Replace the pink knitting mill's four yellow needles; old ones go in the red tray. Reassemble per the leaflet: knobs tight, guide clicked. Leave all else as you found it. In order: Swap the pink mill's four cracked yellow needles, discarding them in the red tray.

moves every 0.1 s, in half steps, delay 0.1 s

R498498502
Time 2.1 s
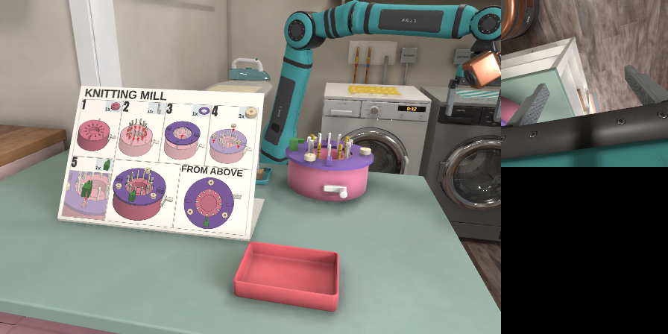C520 R651556503500600500598500478110

E509507
E532524
R498496502 E565548
E599574
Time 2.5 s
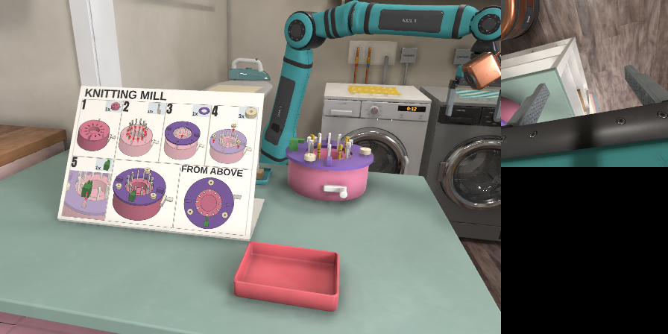C520 R651556503500600500598500478110

E625593
E639603
E638603
E623591
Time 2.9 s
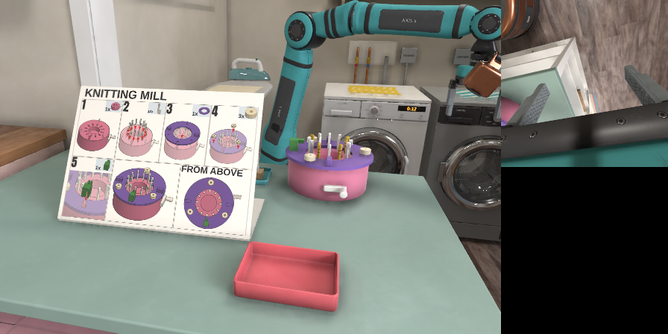C520 R651556503500600500598500478110

E594570
E558543
hold
hold
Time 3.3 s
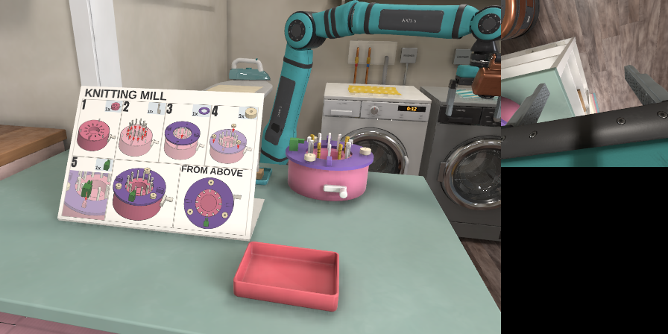C520 R651556503500600500598500478110

hold
hold
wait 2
R486496501500504500460
R471496498500510500460
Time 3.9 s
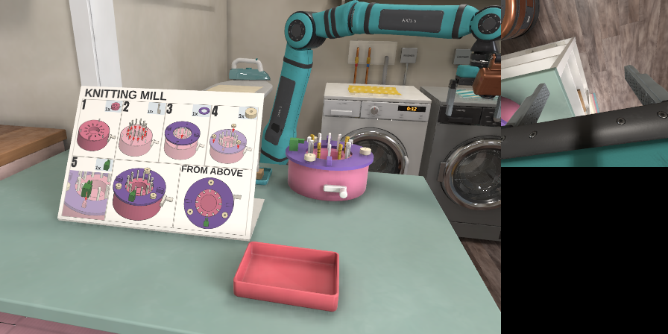C520 R651556503500600500598500478110

R441496495500520500460
R416494492500530500460
R388494488500540500500
R374492484500546500500
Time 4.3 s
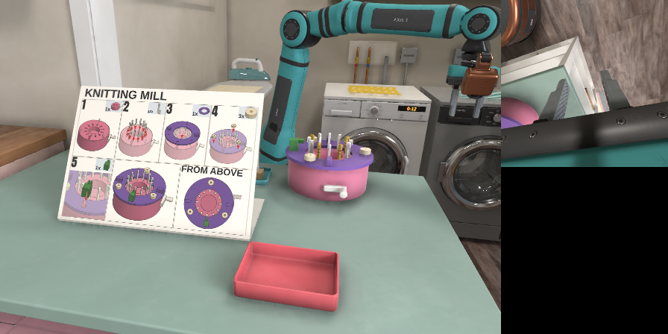C520 R642556502500600501594500467036

R367494483498548501500
R365494482498550501500
R364494486498550501500
R362494485500550500500
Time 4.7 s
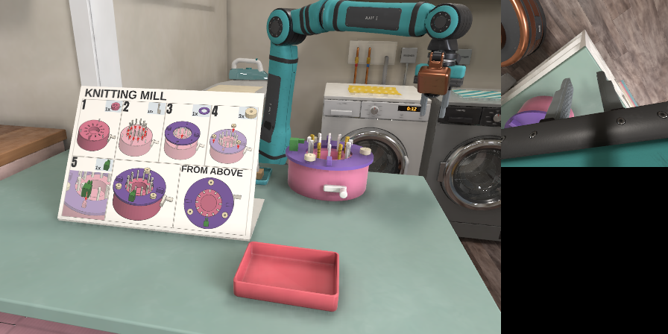C520 R618555498501600500580500441036

R362494485500550503500
R363492484500550503500
R363492483499550502500
R363494483499548502500
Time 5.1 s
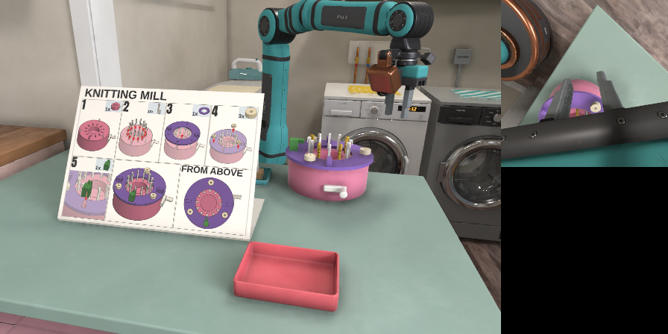C520 R593554495501600501557500418036

R361494484499548502500
R362494482501550503500
R363492483499550502500
R363492484499550502500
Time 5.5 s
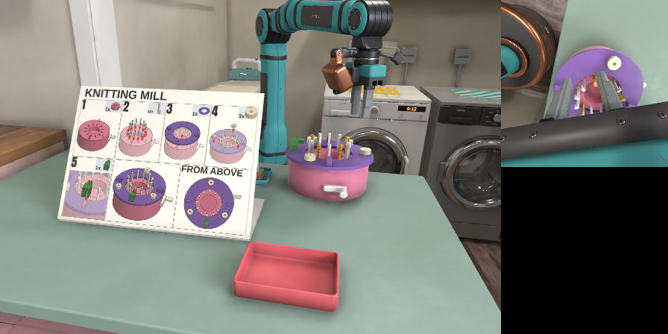C520 R568554492501600501529500404036

R366492484499548504500
R373494485499546504500
R391494486500540502500
R410496490500532502500
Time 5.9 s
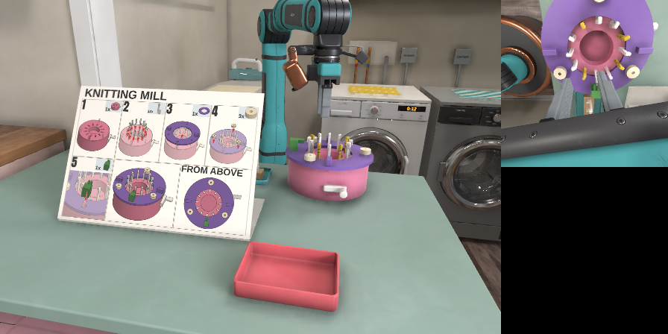C520 R544553489501600500498500400036

R439500493500522502500
R463504497500512502500
R484504499500506502500
hold
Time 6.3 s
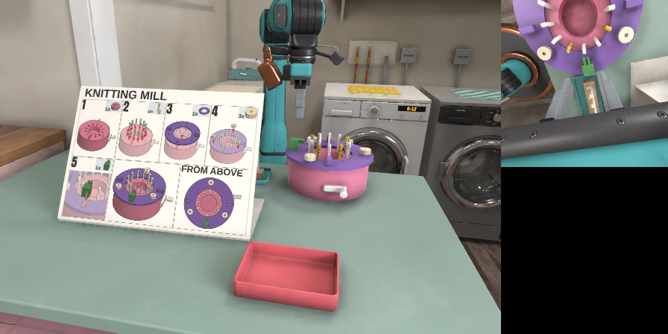C520 R531553487501600500482500402036

hold
hold
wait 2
R499496504
hold
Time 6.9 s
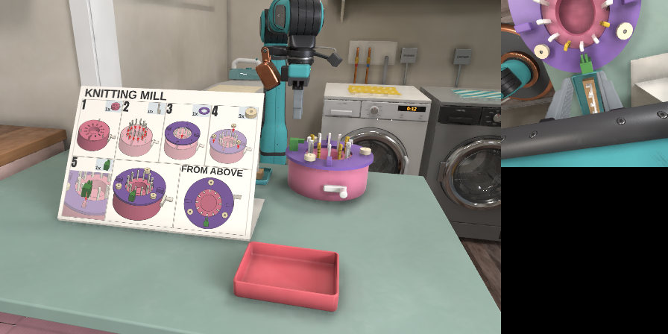C520 R530553487500600500481500402036

hold
hold
R500508502
R498522502
R496546501
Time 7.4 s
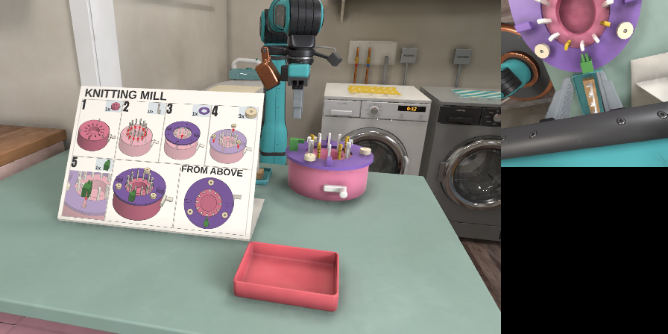C520 R530553487500600500481500402036

R493564497
R494574499
R494568499
R496552503498500500500
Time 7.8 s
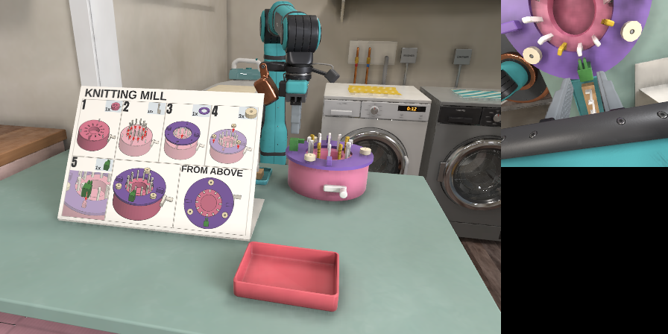C520 R529564487500600501480501402036

R498534502
hold
R500504502
hold
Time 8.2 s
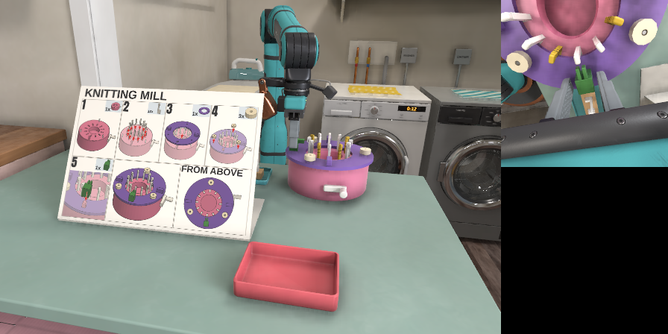C520 R529572487500600500480500402036

R500498502500500500464
hold
hold
hold
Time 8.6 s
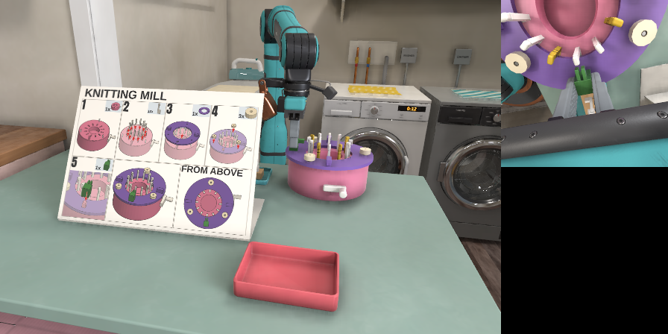C520 R529572487500600500480500402021

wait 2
R500490502
R498482502
R498472502
R496466503
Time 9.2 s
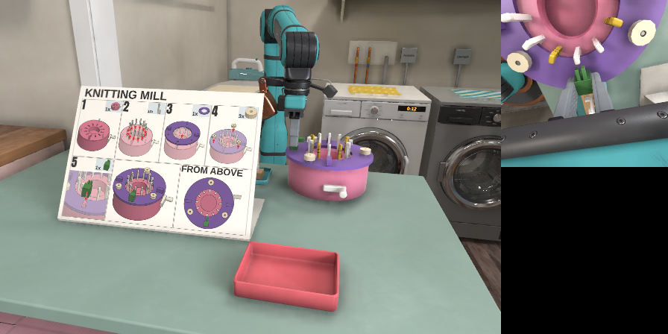C520 R529571487500600500480500402021

R487460507500502500500
R470458512500506500500
R435474523500514500500
R405494533500520500500
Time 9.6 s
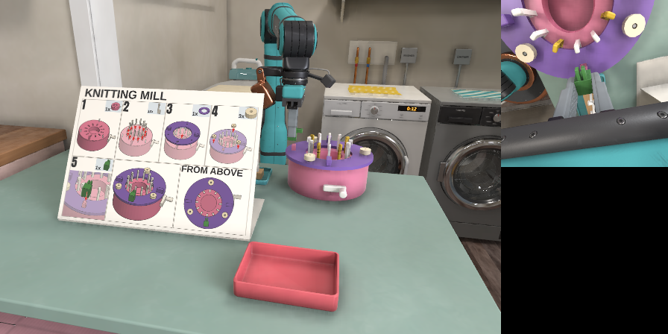C520 R526565488500600500479500402021

R379512543500526500500
R368518547501528502500
R360522549501530502500
R356522550501528502500
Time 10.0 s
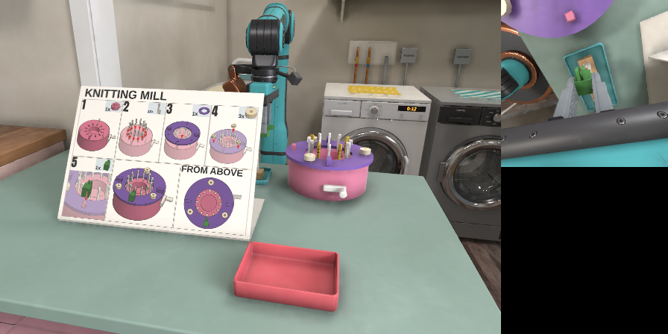C520 R506565494501600500465500406021

R356528549501528502500
R359532548502530504500
R365548545500528504500
R372562544500526504500
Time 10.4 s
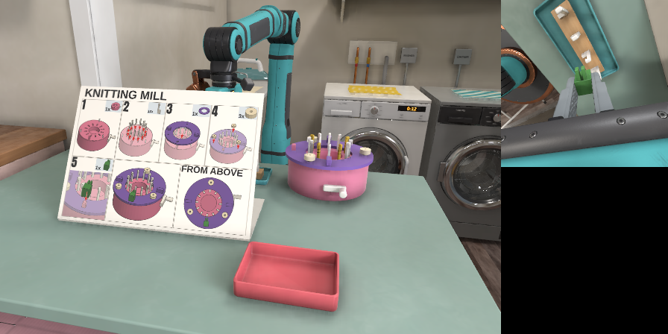C520 R480570503502600500448501414021

R385578541499524503500
R403586536501522502500
R429584526501516502500
R456574516
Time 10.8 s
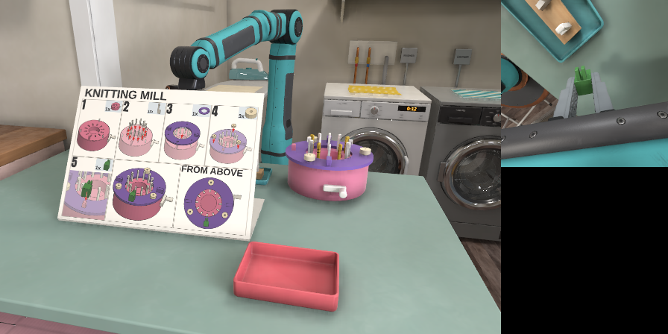C520 R459584510501600499435500424021

R481554509500504503500
R493534504
R499516501
hold
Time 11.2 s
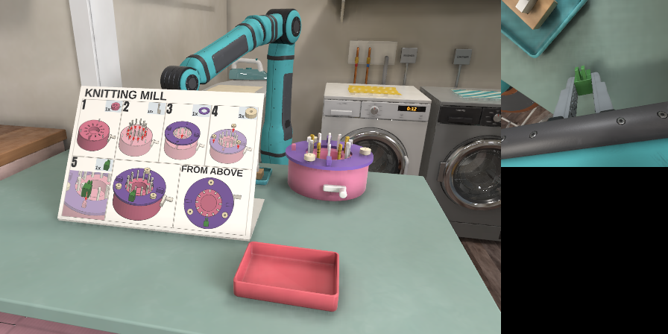C520 R453595512500600500432500426021

R501500501
hold
hold
R501500501500500500515
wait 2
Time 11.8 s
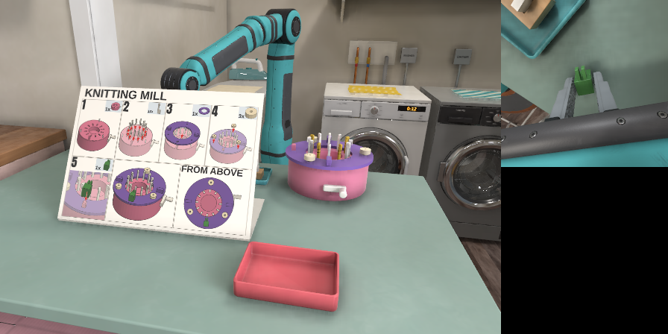C520 R453596512500600500432500426027

hold
R501490501
R501478501
R511456500500500500496
R528434498500498500500
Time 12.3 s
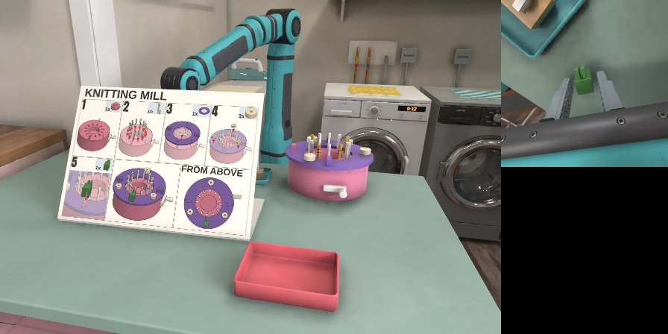C520 R453595512500600500432500426036

R561420495500496500500
R595420491500494500500
R622430492500494500500
R635440490500494500500
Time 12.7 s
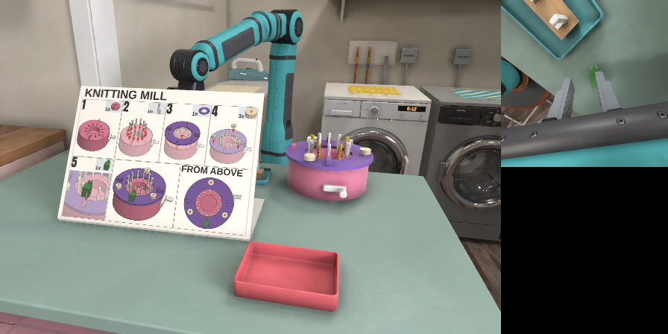C520 R462582511500600500434500425032

R641450489500494497500
R646458486500492497500
R649466488500492497500
R650468488499492498500
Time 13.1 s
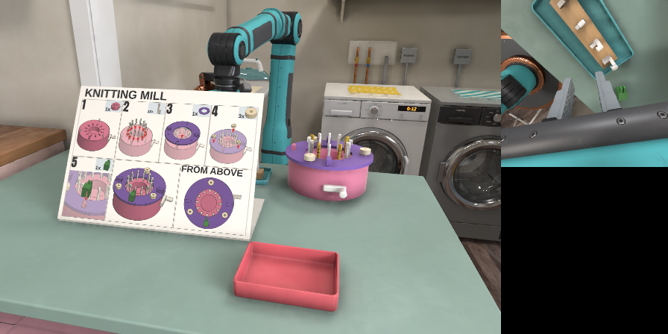C520 R487572509500600500437500422032

R649470489499492498500
R649472486500492497500
R646474488500494497500
R642474487500494497500
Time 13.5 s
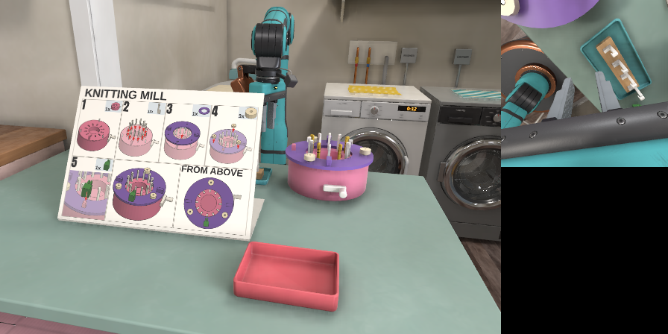C520 R515567506499600500441499419032

R626478490500494497500
R603488493500494497500
R571500494
R542514498
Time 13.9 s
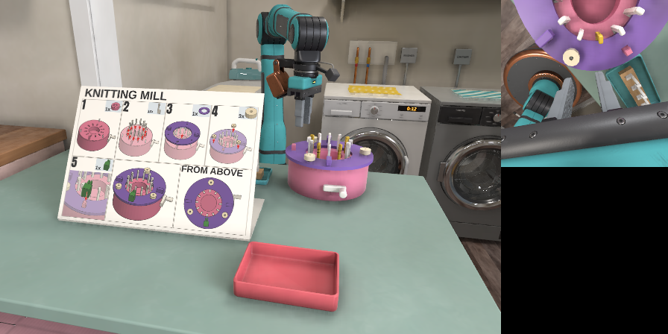C520 R538563504499600500444500417032

R519516499
R506512501
R501502502
hold
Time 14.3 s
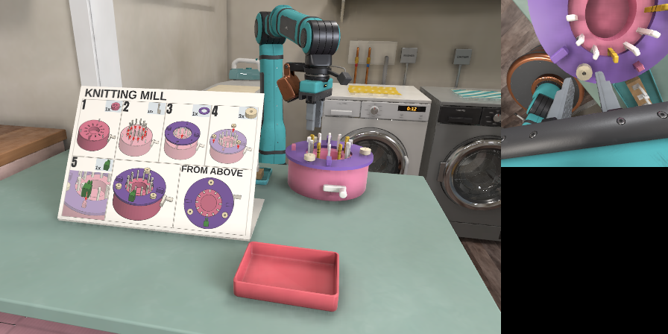C520 R544565503500600500444500417032

hold
R499514503
R499530503
R499540503
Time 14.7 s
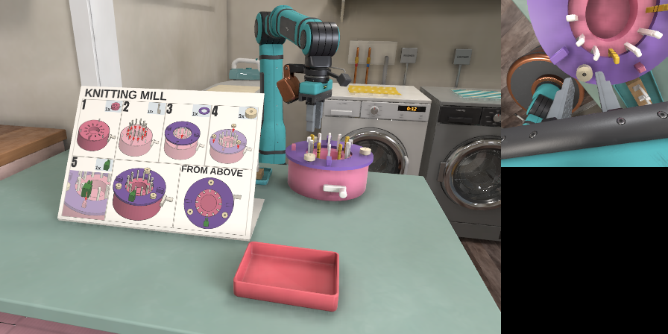C520 R544567504500600500444500417032

R499536503
R498520501
hold
R499500503
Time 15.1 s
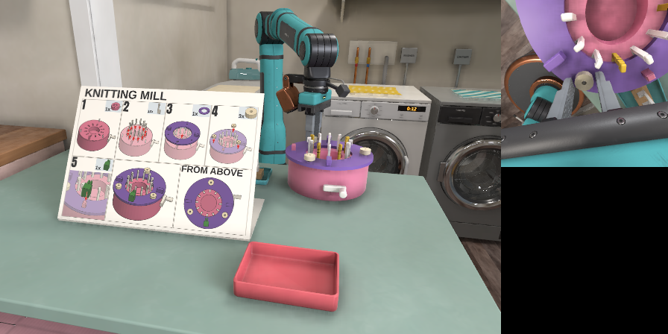C520 R543573503500600500444500417032

R499498503499500498468
hold
hold
hold
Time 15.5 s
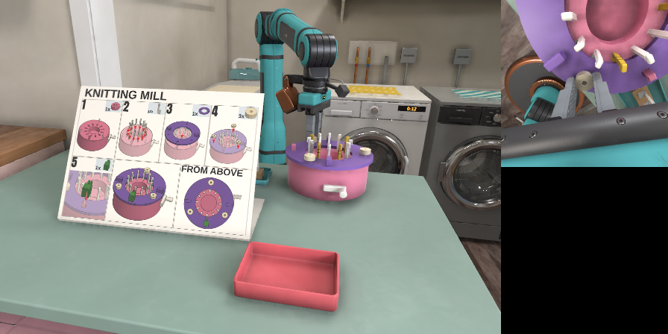C520 R543573504501600500444501417024

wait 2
R500498500498456501500
R500498500498410501500
R500496500498380501500
R500496500498374501500
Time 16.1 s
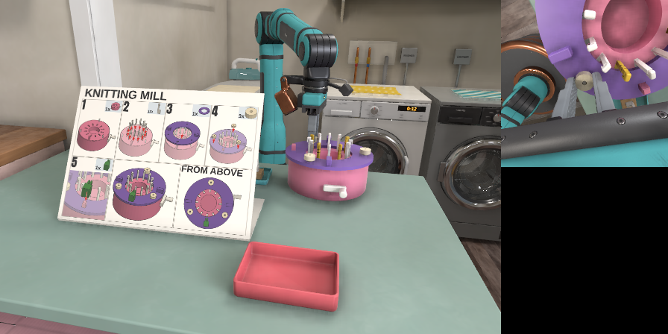C520 R543573504501600500476501403024

R500496500498374500500
R500496500498374500500
R500496500498374499500
R500498500498374499500
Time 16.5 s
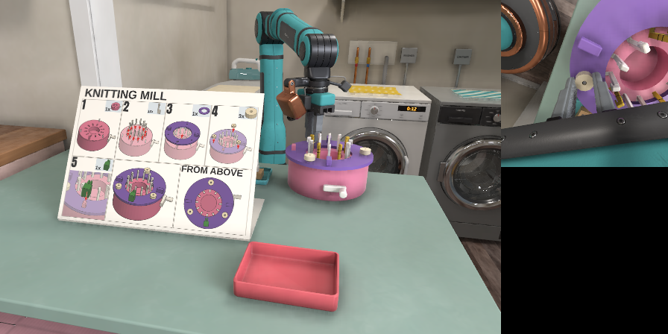C520 R543573504500600501545501410024

R500498500498374499500
R500498500499374498500
R500498500499374498500
R500496500497374499500
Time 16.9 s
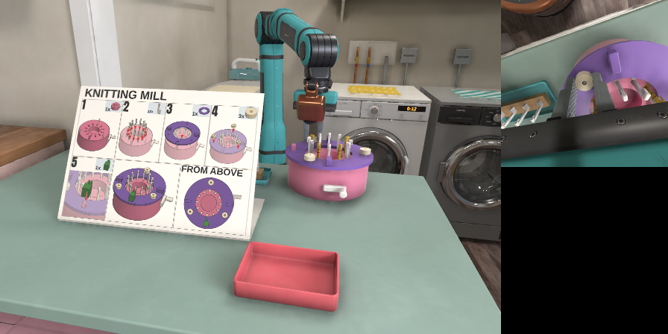C520 R544573503500600501598500480024

R500496500498374498500
R500498500498374498500
R500498500499374497500
R500498500499374497500
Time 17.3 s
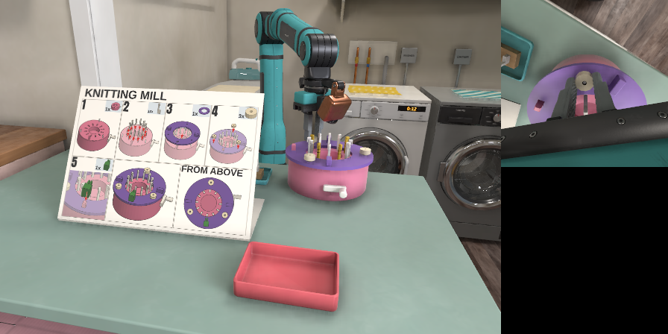C520 R544573503500600500582500557024

R500498500500374500500
R500498500500374500500
R500498500500374500500
R500498500500374500500
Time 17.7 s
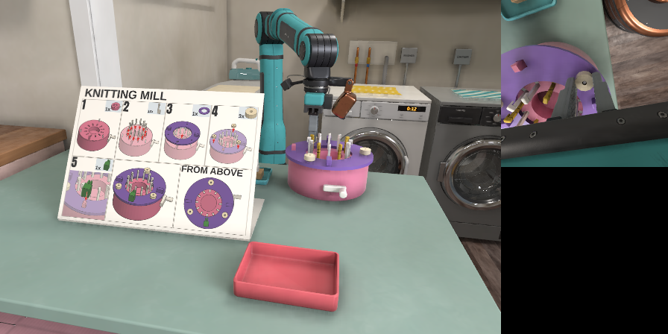C520 R544573503500600500515500599024

R500498500500374500500
R500496500500374500500
R500496500500374500500
R500496500500374500500
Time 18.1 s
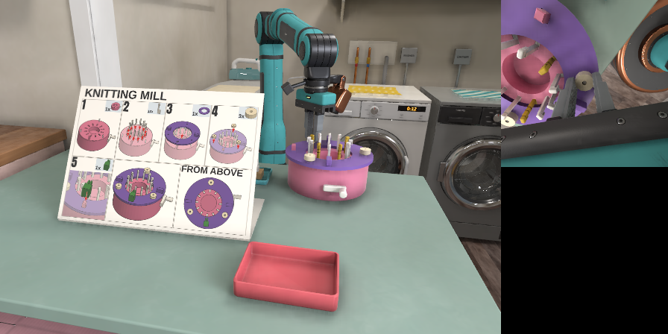C520 R544573504500600500439500579024

R499496501500376500500
R500496500500394500500
R500498500500418500500
R500498500500450500500
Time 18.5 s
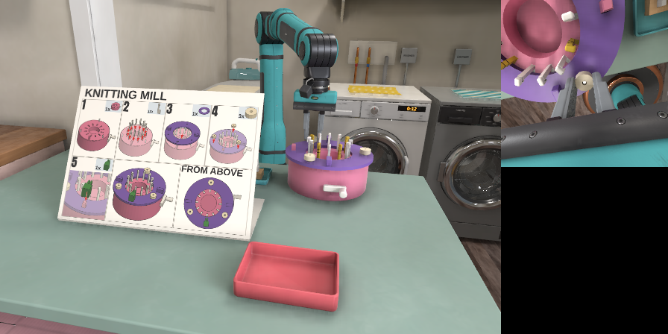C520 R544573504500600500402500518024

R500498500500476500514
R500498500500494500511
hold
hold
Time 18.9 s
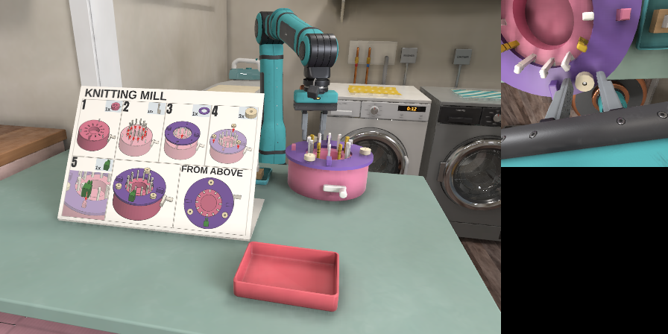C520 R544573503500600500400500502035

R500496504498502500500
R500496504500536500500
R500494502500578500500
R500496500500612500500
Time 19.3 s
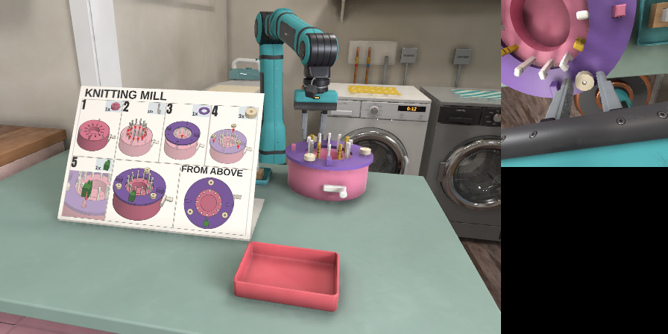C520 R544572504500600500401500515035

R499496502500622500500
R499498503500624500500
R500498503500626500500
R499498501500626500500
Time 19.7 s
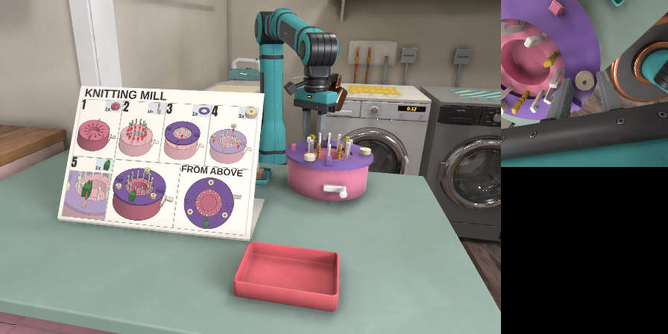C520 R544572503500600500440500580035

R499498502498624499500
R499498502498624499500
R502498502500624500500
R500498502500624500500
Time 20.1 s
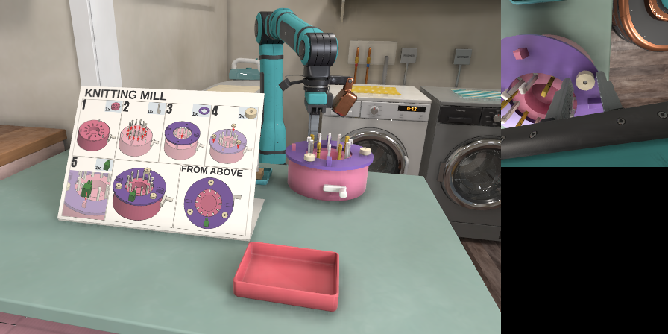C520 R544572503500600500516500599035

R501498502500624500500
R499498503500624500500
R500498503500626500500
R499498502500626500500
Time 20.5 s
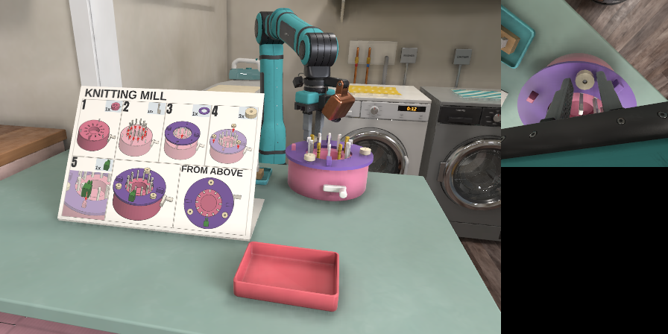C520 R544572503500600500576500565035

R499498502500624500500
R499498502500624500500
R500498502500624502500
R500498504500624502500
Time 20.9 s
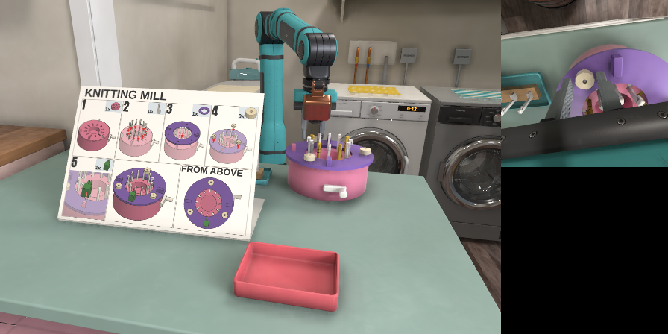C520 R543572503501600501599499490035

R501498504500624500500
R501498502500624500500
R501498502500624500500
R500498500500624500500
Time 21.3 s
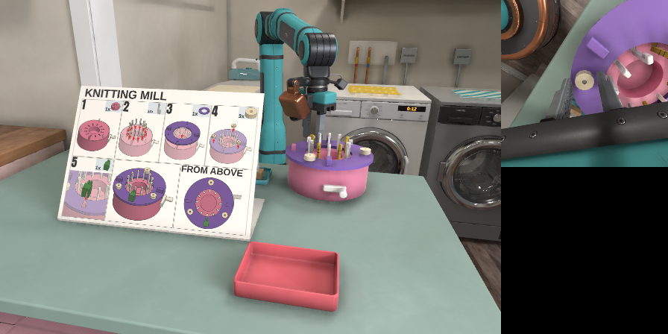C520 R543572503501600500554500416035

R499498502500626500500
R499498502500626500500
R500498502502624500500
R500498502500614500500
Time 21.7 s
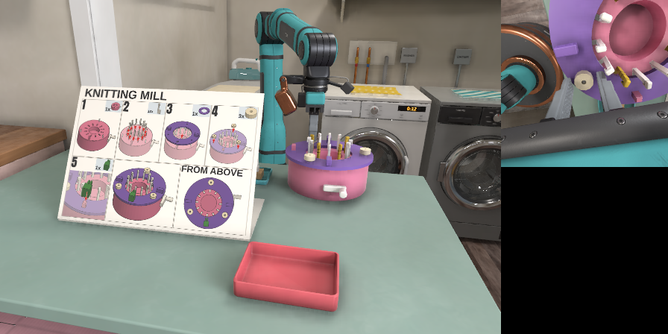C520 R543572503501600500476500403035

R501500502500592500500
R501502502500562500500
R500502503500532500500
hold
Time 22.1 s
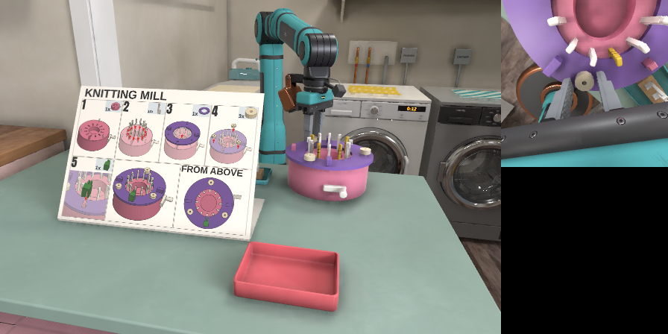C520 R544573504500600499429500429035

hold
hold
R501498501500498500465
hold
hold
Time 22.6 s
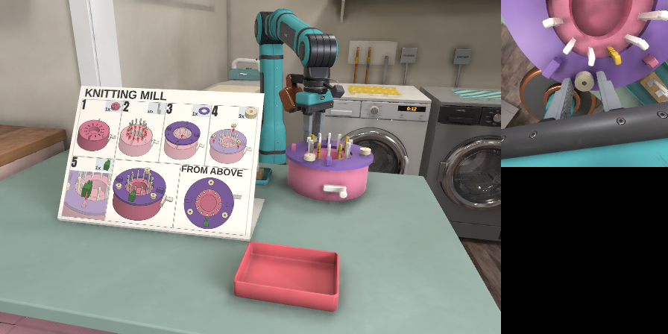C520 R543573504500600499428500431035

hold
R499496501500496500500
R500496500500460500500
R500496500500416500500
